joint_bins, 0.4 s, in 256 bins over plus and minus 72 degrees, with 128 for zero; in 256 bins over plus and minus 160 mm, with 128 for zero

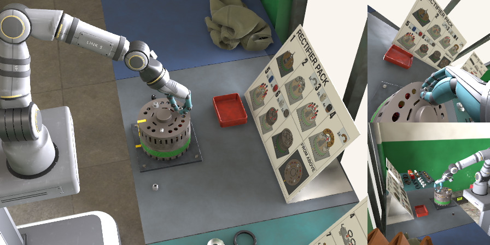R joints 98 -27 95 117 16 29 22, 495 8 133, 0 0 -100, 88 -48 0, 5, tips 13 30 104, 20 48 105, 4 47 105. Torso joints 496. Base. Camera 315 -1001 1279, 12 64 -76, 98 -21 -2

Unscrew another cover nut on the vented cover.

168 157 166 130 140 121 61 0 127 126 128 128 129 129 128 129 129 128 128 128 128
